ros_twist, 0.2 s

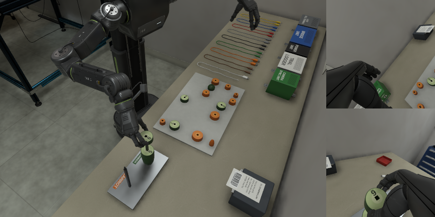R 599 -483 192, 34 31 -89, 68 -73 0, 43, tips 13 10 104, 20 66 105, 5 65 105, -8 36 47, -18 35 43. L 565 107 371, 0 0 -100, -100 0 0, 81, tips 13 10 103, 18 -89 104, 3 -90 105, -11 -90 102, -24 -88 86. Base. Camera 951 -752 828, -47 47 -75, 71 70 0

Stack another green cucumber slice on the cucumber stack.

right_twist: {linear: {x: 0.001, y: -0.002, z: -0.080}, angular: {x: 0.00, y: 0.00, z: 0.00}}
right_gripper: {position: 0.028}
right_thumb: {thumb_x: 0.000, thumb_y: 0.000, thumb_z: 0.000}
right_index: {index_x: 0.000, index_y: 0.000, index_z: 0.000}
right_middle: {middle_x: 0.000, middle_y: 0.000, middle_z: 0.000}
right_ring: {ring_x: 0.000, ring_y: 0.000, ring_z: 0.000}
right_little: {little_x: 0.000, little_y: 0.000, little_z: 0.000}
left_twist: {linear: {x: 0.000, y: 0.000, z: 0.000}, angular: {x: 0.00, y: 0.00, z: 0.00}}
left_gripper: {position: 0.081}
left_thumb: {thumb_x: 0.000, thumb_y: 0.000, thumb_z: 0.000}
left_index: {index_x: 0.000, index_y: 0.000, index_z: 0.000}
left_middle: {middle_x: 0.000, middle_y: 0.000, middle_z: 0.000}
left_ring: {ring_x: 0.000, ring_y: 0.000, ring_z: 0.000}
left_little: {little_x: 0.000, little_y: 0.000, little_z: 0.000}
cmd_vel: {linear: {x: 0.000, y: 0.000}, angular: {z: 0.00}}
